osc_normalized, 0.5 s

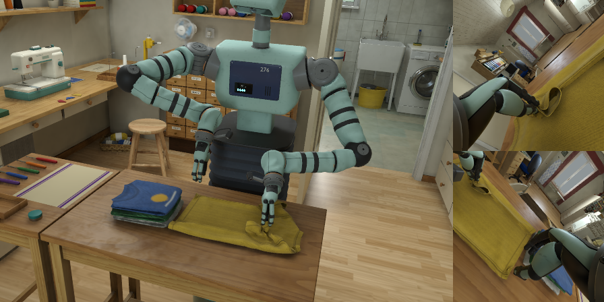R 358 -105 92, 0 0 -100, 100 -3 0, 36, tips 12 15 105, 18 64 106, 4 63 105. L 480 142 42, 38 6 -92, -91 -15 -39, 0, tips 13 -34 106, 22 -40 105, 2 -39 106. Base. Camera 1459 247 689, -89 -22 -40, -26 96 5

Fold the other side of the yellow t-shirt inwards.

[0.000, 0.000, 0.000, 0.000, 0.000, 0.000, 0.10, 0.000, 0.000, 0.000, 0.000, 0.000, 0.000, 0.000, 0.000, 0.000, -0.039, 0.007, -0.064, 0.005, -0.048, 0.094, 1.00, 0.000, 0.000, 0.000, 0.000, 0.000, 0.000, 0.000, 0.000, 0.000, 0.000, 0.000, 0.000]
